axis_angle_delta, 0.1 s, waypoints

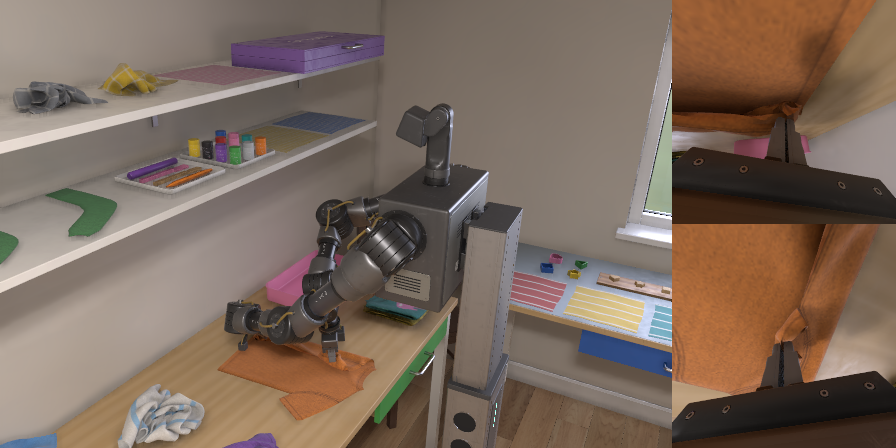R 331 19 43, 1 -21 -98, 47 -86 19, 3. L 611 -2 39, 23 -66 -72, 96 3 28, 1. Base. Camera -406 1439 1152, 42 -82 -38, -89 -46 2

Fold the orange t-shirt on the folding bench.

right position: 0.0 2.2 -1.0; rotation: 1.00 0.06 0.00 4.4; gripper: 1.7
left position: -0.3 1.6 -0.5; rotation: -0.94 -0.27 -0.21 1.1; gripper: 2.2
base: 0.0 0.0 0.0
